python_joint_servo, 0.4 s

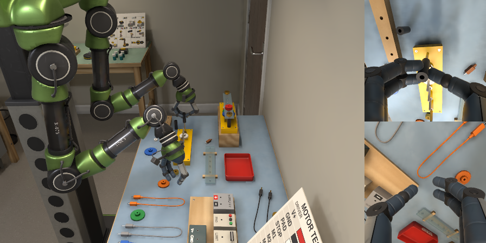R joints -24 -15 134 -36 -97 -128, 373 -163 116, 0 -1 -100, -77 64 -1, 24, tips 0 -21 146, 12 20 146, -12 20 146. L joints 17 -15 133 15 -86 157, 375 285 102, -10 1 -100, 98 -18 -10, 5, tips 0 11 129, 12 -11 130, -12 -11 131. Torso joints 596. Base. Camera 499 -1005 851, -9 85 -51, 100 7 -5
right.servo_j([-0.416, -0.255, 2.334, -0.627, -1.692, -2.234])
right.gripper.move(0.024)
right.move_thumb(0.000, -0.021, 0.146)
right.move_index(0.012, 0.020, 0.146)
right.move_middle(-0.012, 0.020, 0.146)
left.servo_j([0.289, -0.270, 2.323, 0.260, -1.507, 2.732])
left.gripper.move(0.005)
left.move_thumb(0.000, 0.011, 0.129)
left.move_index(0.012, -0.011, 0.130)
left.move_middle(-0.012, -0.011, 0.131)
torso.move(0.596)
base.move(0.000, 0.000, 0.000)

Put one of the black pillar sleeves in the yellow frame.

right.move_thumb(0.000, -0.021, 0.145)
right.move_index(0.012, 0.021, 0.146)
left.servo_j([0.287, -0.275, 2.310, 0.259, -1.490, 2.729])
left.gripper.move(0.000)
left.move_thumb(0.000, 0.008, 0.128)
left.move_index(0.012, -0.008, 0.129)
left.move_middle(-0.012, -0.007, 0.128)
